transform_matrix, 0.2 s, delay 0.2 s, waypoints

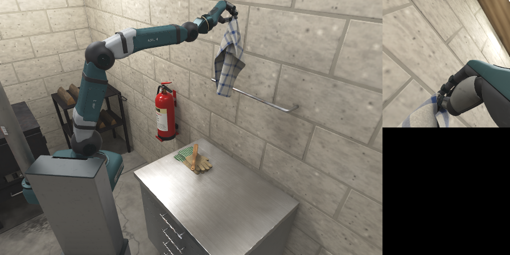R 487 -558 904, 56 -76 -33, 20 -27 94, 0, tips 16 36 123, 21 49 125, 4 43 124. Camera -698 -482 1091, 84 8 -54, 9 -100 0
matrix: 0.807 0.195 0.557 0.487 0.590 -0.268 -0.761 -0.558 0.001 0.943 -0.332 0.904; gripper: 0.000; thumb: 0.016 0.036 0.123; index: 0.021 0.049 0.125; middle: 0.004 0.043 0.124

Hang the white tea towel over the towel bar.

matrix: 0.797 0.143 0.588 0.529 0.605 -0.195 -0.772 -0.589 0.004 0.970 -0.241 0.917; thumb: 0.019 0.065 0.109; index: 0.019 0.028 0.113; middle: 0.005 0.035 0.119
